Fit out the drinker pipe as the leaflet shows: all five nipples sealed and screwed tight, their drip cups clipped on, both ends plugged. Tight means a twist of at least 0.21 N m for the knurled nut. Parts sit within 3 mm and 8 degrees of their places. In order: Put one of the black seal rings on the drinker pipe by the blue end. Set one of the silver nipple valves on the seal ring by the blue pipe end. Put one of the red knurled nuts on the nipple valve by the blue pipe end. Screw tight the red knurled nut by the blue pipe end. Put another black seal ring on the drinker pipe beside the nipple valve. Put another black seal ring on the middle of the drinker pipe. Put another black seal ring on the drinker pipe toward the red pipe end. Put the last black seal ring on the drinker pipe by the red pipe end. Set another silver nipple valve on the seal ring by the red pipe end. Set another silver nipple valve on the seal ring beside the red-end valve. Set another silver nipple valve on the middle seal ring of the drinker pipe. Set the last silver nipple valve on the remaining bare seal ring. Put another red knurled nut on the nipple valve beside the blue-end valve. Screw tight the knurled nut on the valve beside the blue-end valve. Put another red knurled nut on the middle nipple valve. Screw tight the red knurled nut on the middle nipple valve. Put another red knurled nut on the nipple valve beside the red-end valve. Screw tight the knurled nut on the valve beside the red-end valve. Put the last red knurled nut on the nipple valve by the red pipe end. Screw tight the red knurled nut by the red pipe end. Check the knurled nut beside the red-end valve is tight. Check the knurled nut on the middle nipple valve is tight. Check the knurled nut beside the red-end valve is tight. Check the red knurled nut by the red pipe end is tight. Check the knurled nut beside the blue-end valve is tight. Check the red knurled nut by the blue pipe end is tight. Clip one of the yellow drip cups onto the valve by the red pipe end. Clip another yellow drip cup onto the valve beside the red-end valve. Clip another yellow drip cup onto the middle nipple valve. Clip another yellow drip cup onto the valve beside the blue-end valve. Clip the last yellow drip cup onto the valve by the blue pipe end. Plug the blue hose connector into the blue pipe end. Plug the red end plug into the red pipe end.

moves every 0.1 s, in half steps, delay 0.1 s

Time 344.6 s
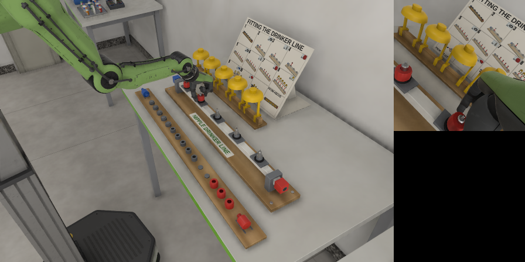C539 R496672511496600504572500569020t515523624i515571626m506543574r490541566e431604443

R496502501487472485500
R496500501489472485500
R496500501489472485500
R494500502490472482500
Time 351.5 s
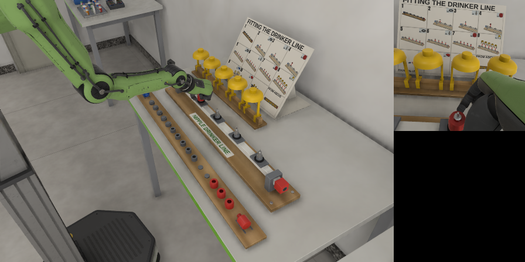C539 R496672511490589544597500523020t515523624i515571626m507544572r490540565e426608436

R500496506479474494500
R499498504479472492500m499500501
R502496506481472491500
R499500504481472491500m500500501
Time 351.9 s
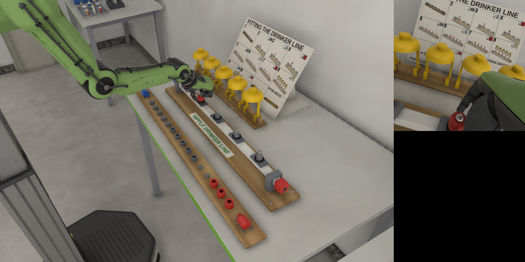C539 R496672511488595528592500540020t515523624i515571626m506543574r490540566e429606439

R499500504482472491500
R499500503482472489500
R499498503484472488500
R497498503486470488500
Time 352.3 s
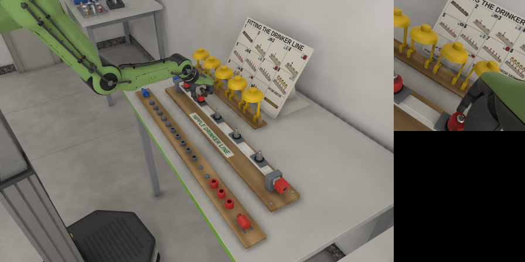C539 R497672511491599513582500557019t515523624i515571626m506543574r490540566e431605442

R497500503485470486500
R497500503485472486500
R497500503487472485500
R496502501487472485500
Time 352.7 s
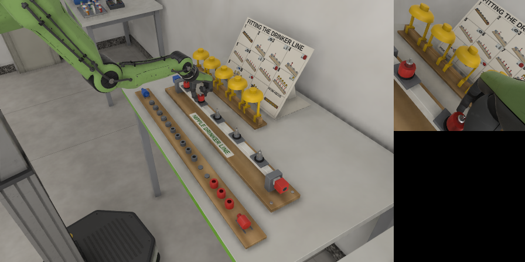C539 R497672511499600501568500573019t515523624i515571626m507543574r490540566e431604443

R494502502487472485500
R494500502489472485500
R496500501490472482500
R496502501490472480500
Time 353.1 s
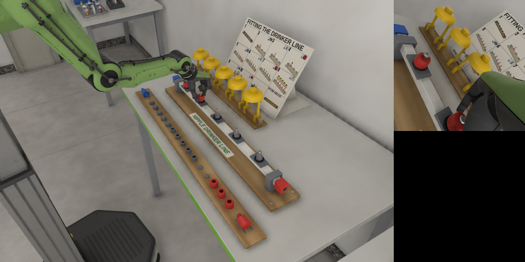C539 R496672511510599493552500585019t515523624i515571626m507543574r490540566e430604444

R496500501492472480500
R496500501492474480500
R496500499494474479500
R496502499493474477500
